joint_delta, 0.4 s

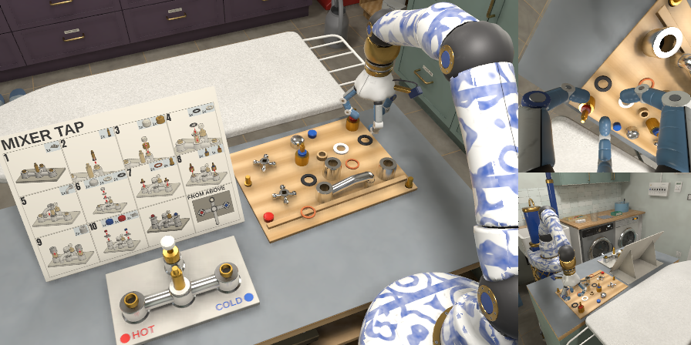R joints 11 47 1 72 -1 61 -114, 621 -105 76, 0 0 -100, -24 97 0, 47, tips 0 -31 132, 27 16 132, -27 16 132. Torso joints 532. Base. Camera -121 432 853, 64 -22 -73, -35 -94 -3

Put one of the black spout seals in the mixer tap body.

R501503499499499494500501t500500500i500500500m500500500
